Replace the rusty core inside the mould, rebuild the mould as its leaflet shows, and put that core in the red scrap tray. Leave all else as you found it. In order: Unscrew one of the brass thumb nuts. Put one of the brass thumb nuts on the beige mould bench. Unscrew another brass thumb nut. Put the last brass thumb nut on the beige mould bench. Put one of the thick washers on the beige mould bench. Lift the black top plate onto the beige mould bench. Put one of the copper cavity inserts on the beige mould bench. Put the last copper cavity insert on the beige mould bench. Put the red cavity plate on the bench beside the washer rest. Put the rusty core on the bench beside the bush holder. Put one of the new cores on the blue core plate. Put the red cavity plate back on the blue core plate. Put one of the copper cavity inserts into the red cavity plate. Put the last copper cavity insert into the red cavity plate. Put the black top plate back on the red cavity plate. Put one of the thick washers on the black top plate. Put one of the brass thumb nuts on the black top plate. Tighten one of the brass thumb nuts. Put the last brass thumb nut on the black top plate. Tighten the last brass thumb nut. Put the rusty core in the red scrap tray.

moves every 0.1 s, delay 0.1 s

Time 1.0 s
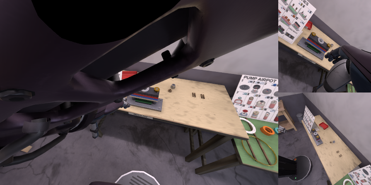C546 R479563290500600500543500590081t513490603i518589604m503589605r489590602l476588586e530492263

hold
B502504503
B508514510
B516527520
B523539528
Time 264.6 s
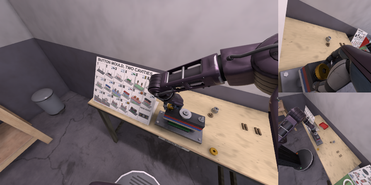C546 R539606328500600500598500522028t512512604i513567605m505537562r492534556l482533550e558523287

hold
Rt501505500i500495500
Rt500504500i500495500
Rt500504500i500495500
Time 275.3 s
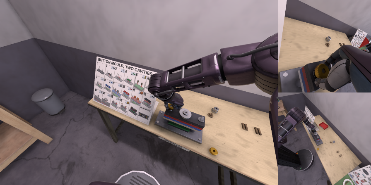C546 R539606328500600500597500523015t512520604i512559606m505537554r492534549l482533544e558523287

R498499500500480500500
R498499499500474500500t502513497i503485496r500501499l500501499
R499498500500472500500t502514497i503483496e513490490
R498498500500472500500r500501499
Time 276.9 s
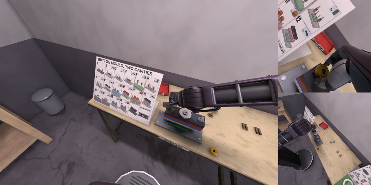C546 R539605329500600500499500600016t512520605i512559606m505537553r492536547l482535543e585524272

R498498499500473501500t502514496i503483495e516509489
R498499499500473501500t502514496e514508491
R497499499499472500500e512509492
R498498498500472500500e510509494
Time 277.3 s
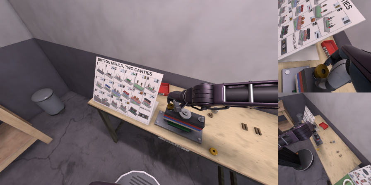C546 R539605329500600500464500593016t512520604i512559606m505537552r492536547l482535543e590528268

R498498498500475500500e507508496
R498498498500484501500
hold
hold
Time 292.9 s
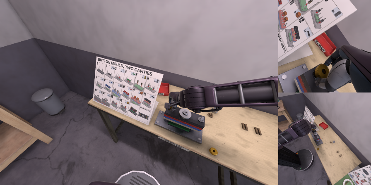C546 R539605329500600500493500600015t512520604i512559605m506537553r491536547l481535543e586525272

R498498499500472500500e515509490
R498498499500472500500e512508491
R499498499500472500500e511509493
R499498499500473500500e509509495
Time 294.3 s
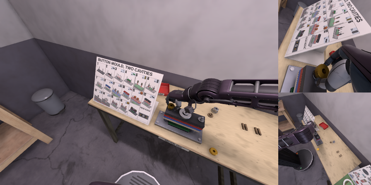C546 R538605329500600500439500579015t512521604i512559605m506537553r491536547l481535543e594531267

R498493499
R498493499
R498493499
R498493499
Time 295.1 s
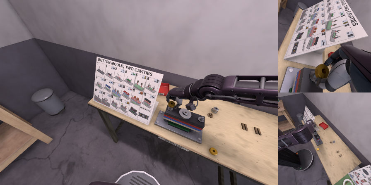C546 R538601329500600500439500579015t512521604i512559605m506537553r491536547l481535543e594529265

hold
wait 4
R508491494500505500500
R517483488500511500500e508484478
R525484482500514500500
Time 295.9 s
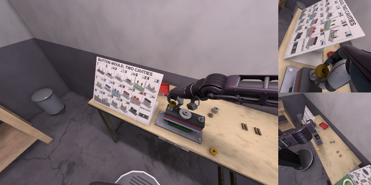C546 R540599328500600500442500582015t512521604i512559605m506537553r491536547l481535543e595528264

R527493479500515500500e519501469
R529499478500515500500
R530499479500515500500
R529499480500515499500e519512467
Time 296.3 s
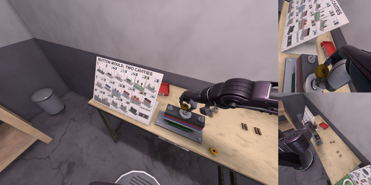C546 R551596320499600500459499591015t512520604i512559605m506537553r491536547l481535543e601527253

R528499480499515499500
R529500479499515499500
R530499479500515500500e515516465
R530500479500515500500e515521465
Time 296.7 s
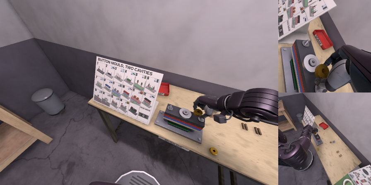C546 R563595312500600500478500598015t512520604i512559605m506537553r491536547l481535543e607531240

R529501480500515500500
R529505479499514499500
R528509479500512499500
R528512477500511500500e505524464
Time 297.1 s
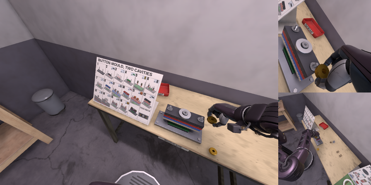C546 R575597304499600500498500600015t512520604i512559605m506537553r491536547l481535543e612539227

R529514477500511500500
R530515476499511500500
R530515476499511499500
R528513476500511499500
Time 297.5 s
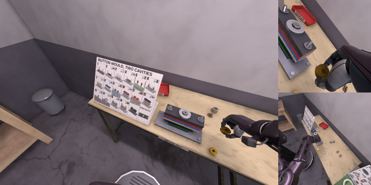C546 R587603295499600500512500599015t512521604i512559605m506537553r491536547l481535543e613547213

R526513478500511499500
R520521482500509500500
R515530487500507500500
R510535491499506500500
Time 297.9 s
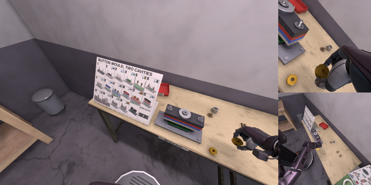C546 R596610288499600501525500597015t512520604i512559605m506537553r491536547l481535543e612554202

R509536493499505500500e499511497
R509536492500505500500
R509536492500504499500
R506529494500503499500
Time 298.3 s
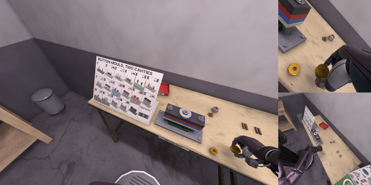C546 R600623284499600500532500595015t512521604i512559605m506537553r491536547l481535543e611557200

R502522497
R499517499
R499517499
R499517500
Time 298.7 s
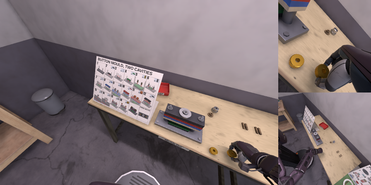C546 R602632283500600500533500594015t512521604i512559605m506537553r491536547l481535543e612558202

R499516500
R499510501
Re498506498
hold
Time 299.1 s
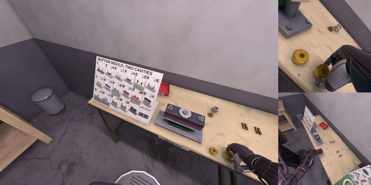C546 R602637283500600500533500594015t512521604i512559605m506537553r491536547l481535543e612559205

Rt500513497
R499499500
hold
hold
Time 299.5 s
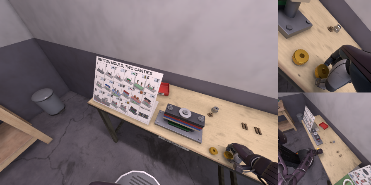C546 R602637283500600500533500594015t512520604i512558605m506537553r491536547l481535543e612561204

R499501500
hold
R499502500
hold
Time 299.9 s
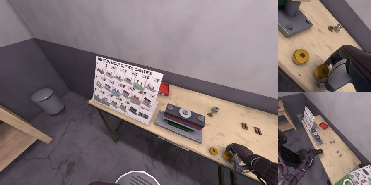C546 R602637283500600500533500594015t511520604i512558605m506537553r491536547l481535543e612561204

R499502500
hold
R499501500
R499501501
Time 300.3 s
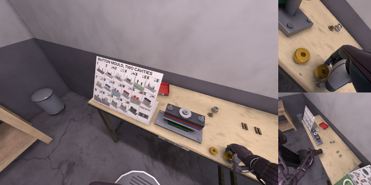C546 R602638283500600500533500594015t511520604i512558605m506537553r491536547l481535543e612561204

R499501501
R499501501
R499501500t502514497
R499501500
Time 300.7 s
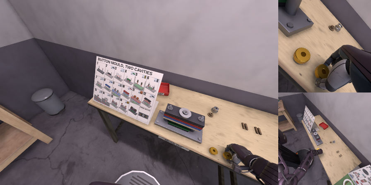C546 R602639283500600500533500594015t511520604i512558605m506537553r491536547l481535543e612561205

R499501500
R499501501
R499502501
R499501500
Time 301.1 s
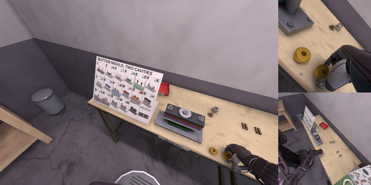C546 R602639283500600500533500594015t512520604i512558605m506537553r491536547l481535543e612561205

R499499500
hold
hold
hold
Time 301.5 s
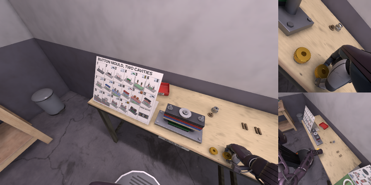C546 R602639283500600500533500594015t512520604i512558605m506537553r491536547l481535543e612561205

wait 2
R499500500t501511498i502489498
Rt500504499i500496499
Rt500499500i500501500
Rt500497500i500503500
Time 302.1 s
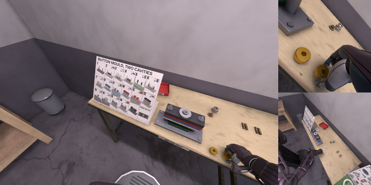C546 R602639283500600500533500594016t512519604i512558605m506537553r491536547l481535543e612561205

Ri500503500
hold
Rt500495500i500506500m500500501r500500501l500500501
Rt500494500i500508500m500499505r500499503l500499503
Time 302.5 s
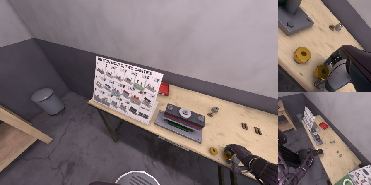C546 R602639283500600500533500594021t512516604i512562605m506537553r491536547l481535543e612561205

Rt501495500i501508500m500500505l501497503
Ri501503500m500500505r500499505l501499503
Ri500499500m500500505l501498503
Rr500500503
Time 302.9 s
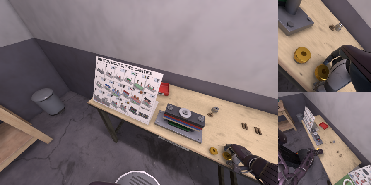C546 R602639283500600500533500594030t512511604i513569605m506537559r491534552l482533546e612561205

Rl501499502
Rr500500502
hold
Rl500500501
Rr500499501
Rl500501501
R499494501
R499483501
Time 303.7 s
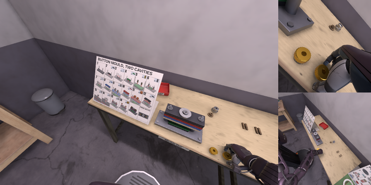C546 R602639283500600500533500594029t513511604i512568605m506537562r492534555l482532550e612561205

R499474501t500499500i500501500
R498470499
R498476499
R498487499
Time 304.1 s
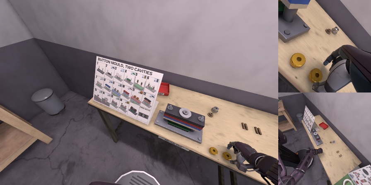C546 R602631283500600500533500594030t513510604i512568605m506537562r492533556l482533550e612560201

hold
hold
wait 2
R499500501
R500500502
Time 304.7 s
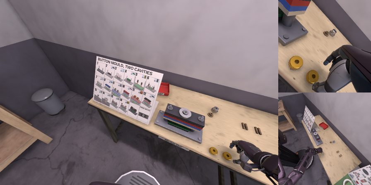C546 R601628283500600500533500594030t513510604i512569605m506537562r492533556l482533550e611559200

hold
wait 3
Rt500498501i500503501
Rt500492501i500510501
Rt500485500i500516500
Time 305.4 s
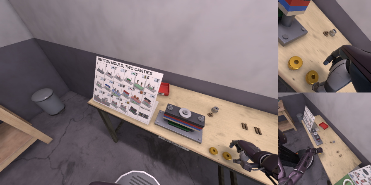C546 R602628283500600500533500594031t512509605i512570605m506537562r492533556l482533550e611559200

Rt500483498i500515498
hold
hold
hold
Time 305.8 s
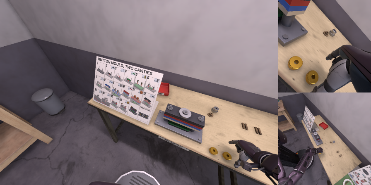C546 R602628283500600500533500594058t512492604i512588604m506537562r492533556l482533550e611559200

Ri501501500
R499497501t500504501i501500500
R495485504t500509503i500495502
R490471507t500506501i500496501
R486463509500501500500t500504499i499493500
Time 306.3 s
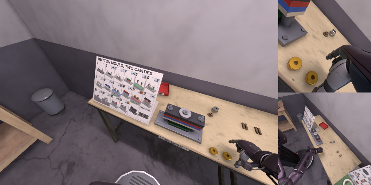C546 R601626283500600500534500594056t512494604i513587604m506537562r492533556l482533550e611559200

R485461509t500503500i500495501r500500499
R486461509t500499500i500499500r500501500
R485463511t500502497i500496494
R480470519500501500500t500505492i500496494
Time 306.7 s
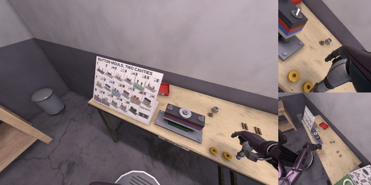C546 R596612287500600500534500594048t513499606i513581606m506537562r492534555l482533550e612556202

R473478527500502500500t500510487i500493489
R470483531500503500500t500509492i500495496
R469484532t500503500i500495498m500500499r500500499l500500499
R468483532500502500500t500503496i500497495m499500501r500499500l500499500e498482552
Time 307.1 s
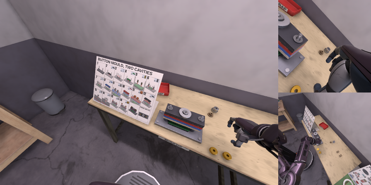C546 R588602295500600500537500593034t513508594i513572596m506537562r492534556l482533550e614552215

R468485531500502500500t500501495i500498495l500500501e494477551
R474493527500503500500i500498496m500500501e491478544
R480502522500504500500t500503498i500497499e490483536
R484507519500504500500t500503500i500499500l500500499e490486531
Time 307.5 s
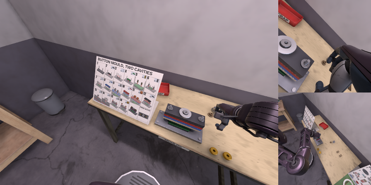C546 R577597307500600500539500592030t513510591i513568591m505537563r492533556l482533551e612544234

R486509517500504500500t500505499i500496499m500500499r500501499e490488529
R490510511t500502500i500499500m500500499r500501500
R495511504t500503500i500496500r500500499
R499512500t501500501i500499501m500500501r500500501
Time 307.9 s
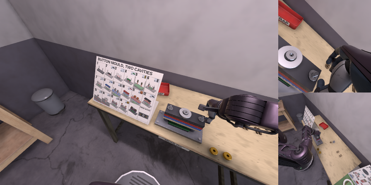C546 R572601313500600500544500590024t513515590i513565591m505537562r492534555l482533550e609540245

R500510499t500501500i500497500m500500501r500499500
R499507499t500499500i500499500r500500501
Ri500501500
hold
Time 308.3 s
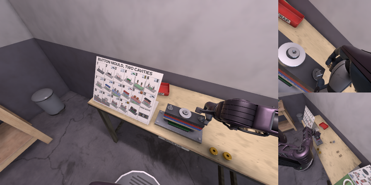C546 R572605313500600500544500590022t513515591i514562591m505537563r492534555l482533550e609543246

Ri500501500
hold
hold
R499503501
R498506501
